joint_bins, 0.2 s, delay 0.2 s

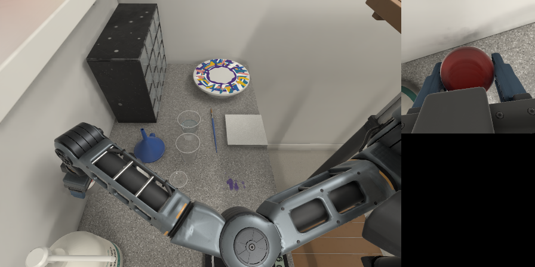R joints -29 80 68 65 -61 -84 -24, 1078 5 1019, 40 -4 -92, -12 -99 -1, 65. Torso joints 319. Camera 754 230 1556, 0 -59 -80, -100 -1 0

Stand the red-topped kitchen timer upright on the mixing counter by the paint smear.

128 130 129 128 126 128 127 108 140
